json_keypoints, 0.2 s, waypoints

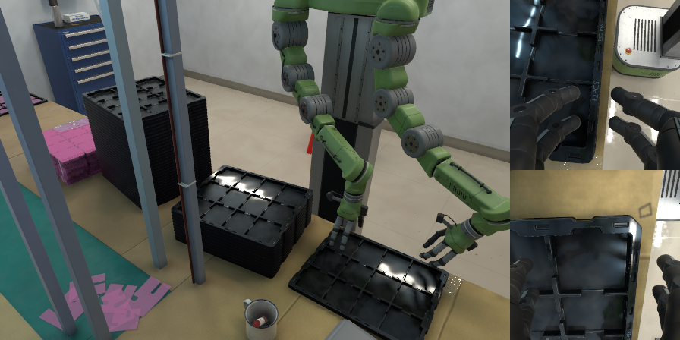R 379 258 50, 0 -1 -100, -100 -2 0, 126, tips 18 -74 147, 18 74 147, -18 74 147, -18 -74 147. L 320 514 59, 5 -51 -86, -100 -9 0, 32, tips 18 24 147, 18 -24 147, -18 -24 147, -18 24 147. Camera 1340 605 909, -67 -52 -53, -61 79 -1
{"right": {"points": [378.8, 259.2, 169.6, 451.9, 259.5, 49.6, 305.8, 257.2, 49.6], "thumb": [18.2, -73.9, 146.7], "index": [18.4, 74.0, 146.9], "middle": [-18.4, 73.9, 146.7], "ring": [-18.4, -73.9, 146.8]}, "left": {"points": [314.6, 575.2, 162.2, 294.1, 511.3, 59.4, 346.0, 516.2, 59.2], "thumb": [18.5, 23.9, 146.5], "index": [18.4, -24.2, 147.0], "middle": [-18.4, -24.0, 146.8], "ring": [-18.4, 23.9, 146.9]}}

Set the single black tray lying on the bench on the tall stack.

{"right": {"points": [379.1, 259.8, 156.6, 452.1, 260.1, 36.6, 306.0, 257.8, 36.6], "thumb": [18.2, -73.5, 146.7], "index": [18.4, 73.2, 146.8], "middle": [-18.4, 73.7, 146.9], "ring": [-18.4, -73.2, 146.6]}, "left": {"points": [314.9, 577.1, 150.0, 294.3, 513.2, 47.2, 346.3, 518.1, 47.0], "thumb": [18.5, 24.3, 146.6], "index": [18.4, -24.3, 147.0], "middle": [-18.4, -24.2, 146.7], "ring": [-18.4, 24.1, 147.0]}}
